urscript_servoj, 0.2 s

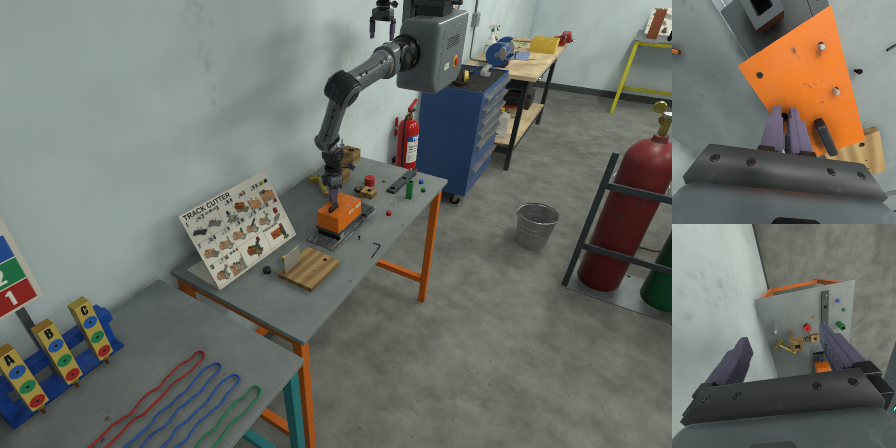R joints -14 141 48 129 -68 51 78, 340 -218 643, 0 0 -100, -100 0 0, 94. L joints -6 89 -55 115 -31 -23 153, 180 463 132, 1 0 -100, -78 63 0, 11. Torso joints 698. Base. Camera -689 1750 1079, 46 -68 -57, -84 -55 -1
servoj([-0.2392, 2.4608, 0.8396, 2.2477, -1.1788, 0.8834, 1.3685]) # right
rq_move(0) # right
servoj([-0.1075, 1.5589, -0.9592, 2.0046, -0.5433, -0.3928, 2.6764]) # left
rq_move(226) # left
set_torso([0.698])
set_base([0.000, 0.000, 0.0000])

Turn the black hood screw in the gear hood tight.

servoj([-0.1068, 1.5573, -0.9584, 2.0052, -0.5461, -0.3947, 2.6771]) # left
rq_move(255) # left
set_base([0.000, 0.000, 0.0001])
